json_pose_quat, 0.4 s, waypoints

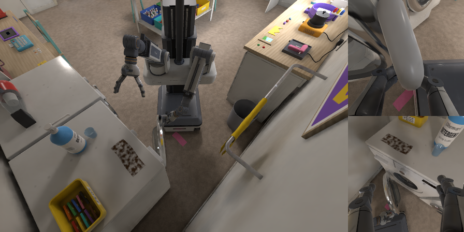R 496 -282 1002, 62 -16 -77, -18 -98 6, 126, tips 0 -75 146, 12 74 147, -12 74 147. L 344 -136 423, -5 -65 -76, -100 8 0, 0, tips 0 3 143, 12 2 142, -12 -7 146. Camera 1032 -40 1644, -51 -1 -86, 1 100 -2
{"right": {"position": [0.496, -0.282, 1.002], "rotation": [0.059, 0.938, -0.073, 0.333], "gripper": 0.126, "thumb": [0.000, -0.075, 0.146], "index": [0.012, 0.074, 0.147], "middle": [-0.012, 0.074, 0.147]}, "left": {"position": [0.344, -0.136, 0.423], "rotation": [0.253, 0.635, -0.691, 0.235], "gripper": 0.000, "thumb": [0.000, 0.003, 0.143], "index": [0.012, 0.002, 0.142], "middle": [-0.012, -0.007, 0.146]}}

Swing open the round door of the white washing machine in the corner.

{"left": {"position": [0.355, -0.037, 0.424], "rotation": [0.276, 0.555, -0.760, 0.196], "thumb": [0.000, -0.022, 0.125], "index": [0.012, 0.015, 0.134], "middle": [-0.012, 0.015, 0.132]}}
